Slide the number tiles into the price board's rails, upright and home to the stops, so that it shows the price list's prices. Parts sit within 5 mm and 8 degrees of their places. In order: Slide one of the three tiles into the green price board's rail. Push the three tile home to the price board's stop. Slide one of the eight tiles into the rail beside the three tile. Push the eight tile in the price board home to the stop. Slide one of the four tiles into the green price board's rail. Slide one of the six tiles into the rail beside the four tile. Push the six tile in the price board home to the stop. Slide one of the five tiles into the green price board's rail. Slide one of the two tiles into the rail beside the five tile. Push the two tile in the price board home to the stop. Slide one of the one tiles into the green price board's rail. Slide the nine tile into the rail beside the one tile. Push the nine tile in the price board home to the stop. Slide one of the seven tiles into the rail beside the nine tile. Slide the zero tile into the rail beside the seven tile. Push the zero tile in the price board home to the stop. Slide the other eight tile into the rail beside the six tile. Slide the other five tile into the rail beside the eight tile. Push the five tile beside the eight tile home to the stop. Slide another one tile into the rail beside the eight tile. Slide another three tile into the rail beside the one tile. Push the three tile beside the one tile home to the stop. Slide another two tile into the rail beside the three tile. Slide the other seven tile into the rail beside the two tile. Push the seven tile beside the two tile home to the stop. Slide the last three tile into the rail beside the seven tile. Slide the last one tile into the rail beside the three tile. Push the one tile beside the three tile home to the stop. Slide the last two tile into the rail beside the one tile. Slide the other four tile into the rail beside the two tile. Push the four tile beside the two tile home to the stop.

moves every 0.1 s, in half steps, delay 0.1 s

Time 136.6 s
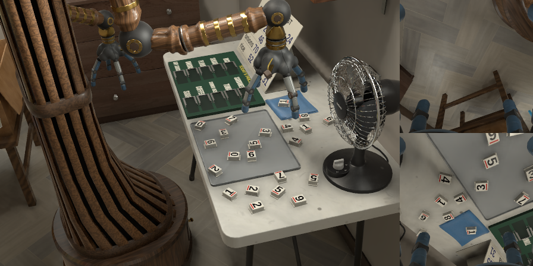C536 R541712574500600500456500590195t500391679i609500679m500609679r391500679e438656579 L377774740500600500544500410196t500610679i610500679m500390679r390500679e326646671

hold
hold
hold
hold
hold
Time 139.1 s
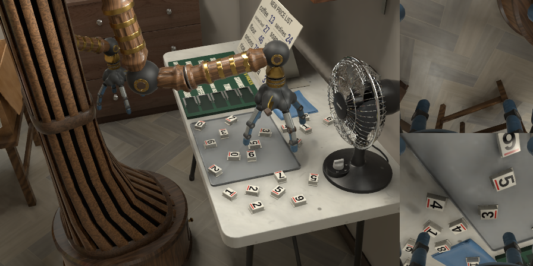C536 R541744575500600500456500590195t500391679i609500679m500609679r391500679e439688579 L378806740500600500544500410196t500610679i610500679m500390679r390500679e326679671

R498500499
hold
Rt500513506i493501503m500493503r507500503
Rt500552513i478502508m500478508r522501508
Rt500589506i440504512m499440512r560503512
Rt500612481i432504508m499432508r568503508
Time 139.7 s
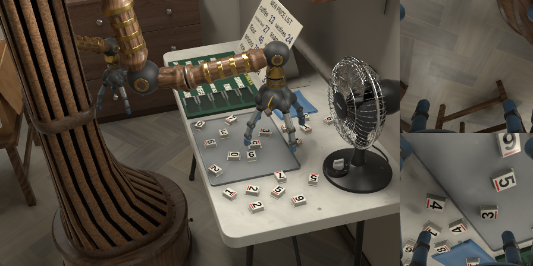C536 R541745575500600500456500590156t500422690i597501684m500597684r403500684e439688579 L378807740500600500544500410196t500610679i610500679m500390679r390500679e326679671

Rt500585471i444503502m499444502r556503502
Rt500546477i472502499m500472499r528501499
Ri495501500m500495500r505501500
Rt500504497i499500498m500500498r500500498
Rt500494504i494498486m500494486r506498486
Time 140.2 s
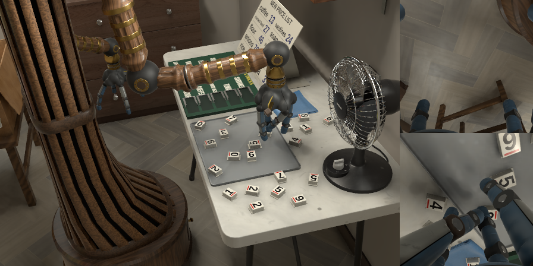C536 R541745575500600500456500590000t500523665i537505691m499537691r463504691e439688579 L378807740500600500544500410196t500610679i610500679m500390679r390500679e326679671

Rt500488508i491496464m501492464r508497464
Rt500482511i500495452m501500452r500497452
Rt500486509i507497460m501504458r493498460
Ri510499476m501499472r495499476
Rt500491505i506500494m500504493r495500494
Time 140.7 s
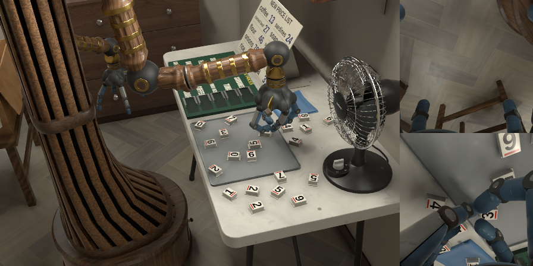C536 R541745575500600500456500590005t500507675i530500639m500531640r470500639e439688579 L378807740500600500544500410196t500610679i610500679m500390679r390500679e326679671

Ri503500496m500503496r497500496
Rt500491504i501500497m500494501r497500497
Rt500485505m500493502r498500497
Rt500485505m500493502
Rt500485504m500493502
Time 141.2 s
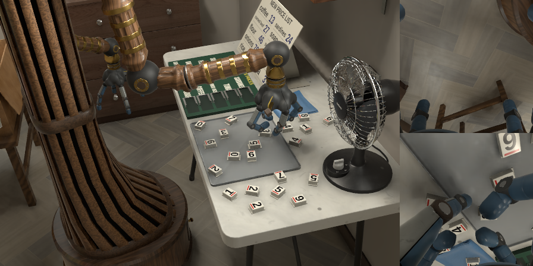C536 R541745575500600500456500590015t500495680i534500632m500530637r466500632e439688579 L378807740500600500544500410196t500610679i610500679m500390679r390500679e326679671

Rt500485503m500493502
Rt500485503m500493502
Rt500485502m500492501
Rt500485501m500492501
Rt500485501m500492501
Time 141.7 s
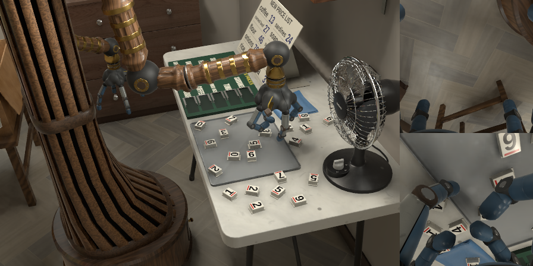C536 R541745575500600500456500590030t500468686i534500632m500518640r466500632e439688579 L378807740500600500544500410196t500610679i610500679m500390679r390500679e326679671

Rt500493499m500492501
Rt500500498m500492500
Rt500505497m500495502
Rt500506497m500497503
Rt500506496m500500505
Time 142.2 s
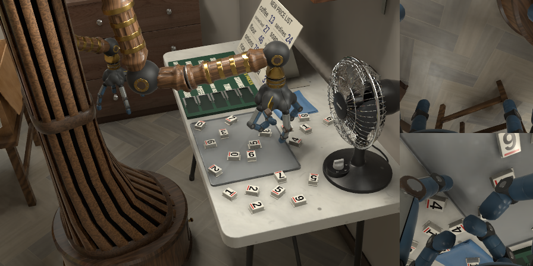C536 R541745575500600500456500590026t500462684i534500632m500508643r466500632e439688579 L378807740500600500544500410196t500610679i610500679m500390679r390500679e326679671

Rt500506496m500501505
Rt500506496m500501506
R496498498t500506496m500502505
Rm500502505
R498498499t500502499m500502506
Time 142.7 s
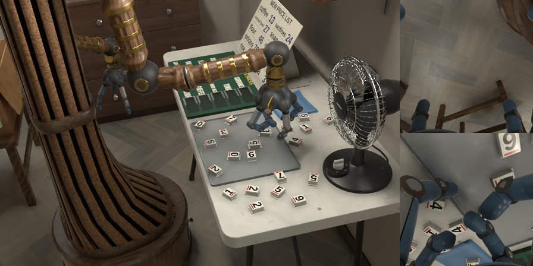C536 R541745575500600500456500590019t500471678i534500632m500509650r466500632e439688579 L378807740500600500544500410196t500610679i610500679m500390679r390500679e326679671

Rm500502505
Rm500502505
Rt500499500m500492500
Rm500503505
Rm500505506
Rm500508508
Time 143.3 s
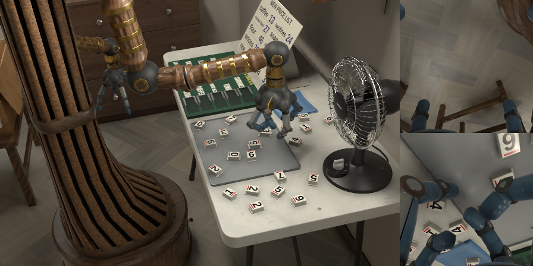C536 R541745575500600500456500590018t500472677i534500632m500510659r466500632e439688579 L378807740500600500544500410196t500610679i610500679m500390679r390500679e326679671

Rm500506506
Rm500504505
Rm500504505
Rm500504505
Rm500504505
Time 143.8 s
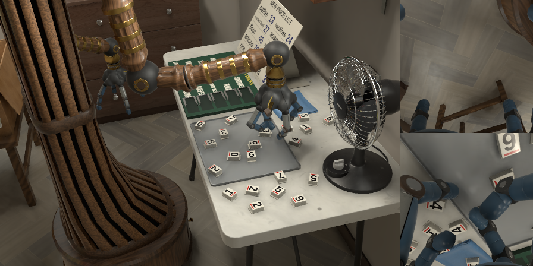C536 R541745575500600500456500590028t500472677i534500632m500520669r466500632e439688579 L378807740500600500544500410196t500610679i610500679m500390679r390500679e326679671

Rm500504505
Rm500505504
Rm500505504
Rm500505504
R497498501m500504504
R497498503500504500500
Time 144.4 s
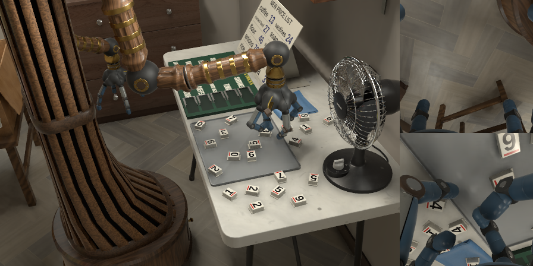C536 R541745575500600500456500590036t500472677i534500632m500528677r466500632e438688579 L378807740500600500544500410196t500610679i610500679m500390679r390500679e326679671

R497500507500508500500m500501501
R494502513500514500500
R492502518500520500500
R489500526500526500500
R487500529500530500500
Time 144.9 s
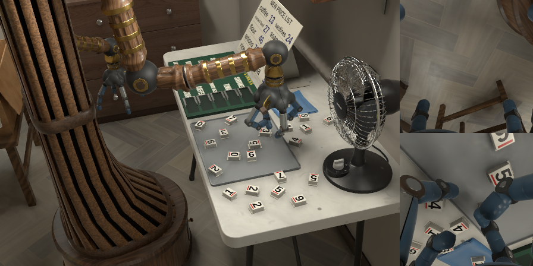C536 R540745578500600500468500595038t500472677i534500632m500529679r466500632e437689579 L378807740500600500544500410196t500610679i610500679m500390679r390500679e326679671

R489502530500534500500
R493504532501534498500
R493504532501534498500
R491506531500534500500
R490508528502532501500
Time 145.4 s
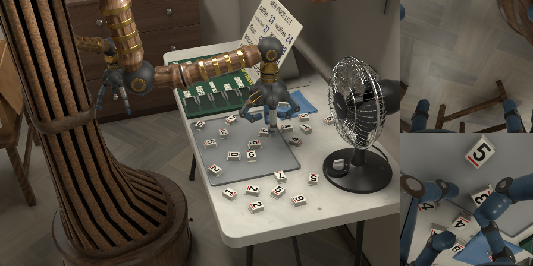C536 R538746587500600500500500600038t500472677i534500632m500529679r466500632e434689580 L378807740500600500544500410196t500610679i610500679m500390679r390500679e326679671

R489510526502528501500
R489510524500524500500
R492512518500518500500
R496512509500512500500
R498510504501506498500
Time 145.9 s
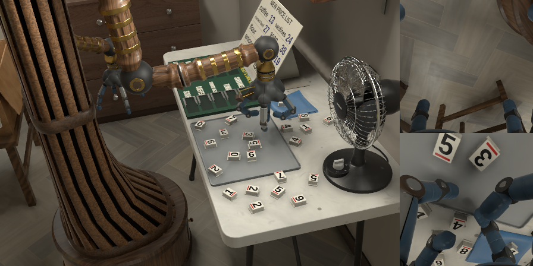C536 R535749593500600500522500597038t500472677i534500632m500529679r466500632e433689581 L378807740500600500544500410196t500610679i610500679m500390679r390500679e326679671

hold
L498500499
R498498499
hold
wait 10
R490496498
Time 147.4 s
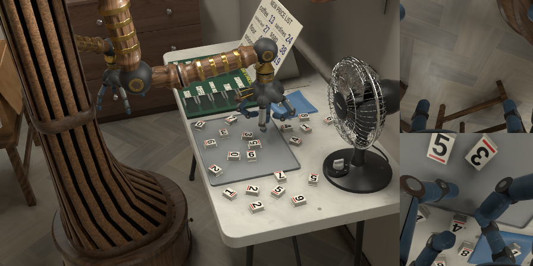C536 R535751594500600500525500597038t500472677i534500632m500529679r466500632e432689581 L378807740500600500544500410196t500610679i610500679m500390679r390500679e326679671

R481494494
R463494490500496500500
R448498488500494500500
R443502486500494500500
R445504486500494500500
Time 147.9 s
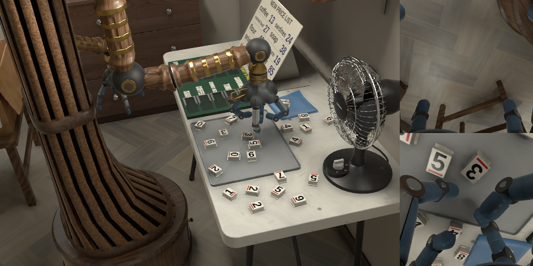C536 R528750592500600500523500597038t500472677i534500632m500529679r466500632e425689580 L378807740500600500544500410196t500610679i610500679m500390679r390500679e326679671

R460508491
R478510495
R491506496
hold
hold
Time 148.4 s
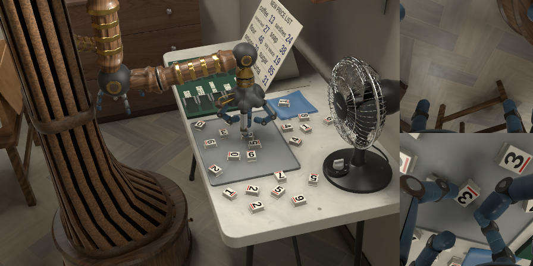C536 R519752590501600500520500598038t500472677i534500632m500529679r466500632e416689579 L377807740500600500544500410196t500610679i610500679m500390679r390500679e326679671

hold
R500504500
R499510502
R498514499500498500500
R499516497
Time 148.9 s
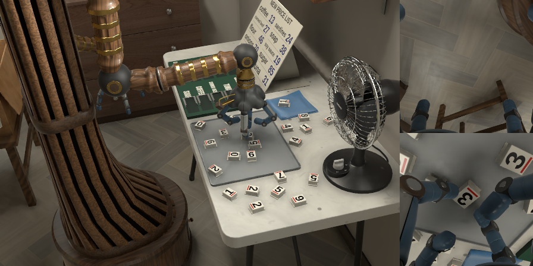C536 R519754590500600500519500598038t500472677i534500632m500529679r466500632e416689579 L378807740500600500544500410196t500610679i610500679m500390679r390500679e326679671

R498516499
R500514500
R500512500
R501510498
R499506497
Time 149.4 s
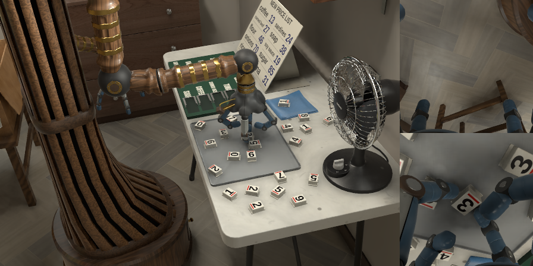C536 R520758590500600500519500598038t500472677i534500632m500529679r466500632e416689579 L378807740500600500544500410196t500610679i610500679m500390679r390500679e326679671

hold
Rm499501500
Rm499501501
Rt500503498
R500500500m499502501
Rt500502499
R500502500t500502499
Rt500500499m499503501
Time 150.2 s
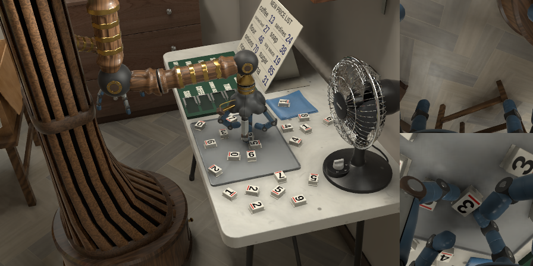C536 R520758590500600500519500598035t500475676i534500632m500529679r466500632e416689579 L378807740500600500544500410196t500610679i610500679m500390679r390500679e326679671

hold
Rt500500499m499504502
Rt500507499m500497500
Rt500506500
Rt500505501
Rt500505500m500497500
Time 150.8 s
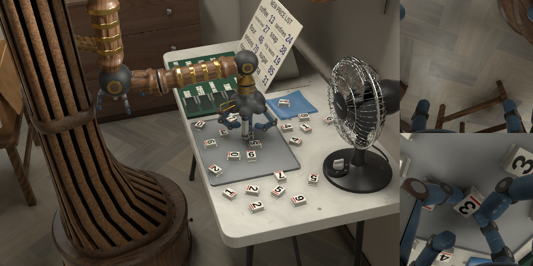C536 R520758590500600500519500598027t500481675i534500632m500527678r466500632e416689579 L378807740500600500544500410196t500610679i610500679m500390679r390500679e326679671

Rt500504501m500497500
Rt500503502m499497500
Rt500503502
Rt500506499m499497500
Rt500508496
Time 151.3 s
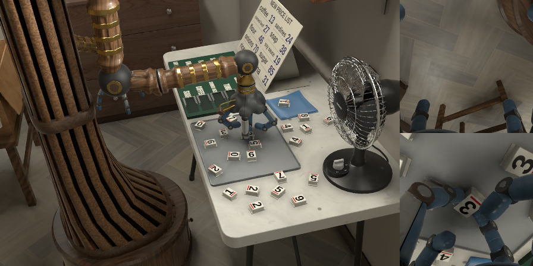C536 R520758590500600500519500598024t500483678i534500632m500527679r466500632e416689579 L377807740500600500544500410196t500610679i610500679m500390679r390500679e326679671

Rt500504497
Rt500500499
Rt500497500m499497500
Rt500496500
Rm499497500
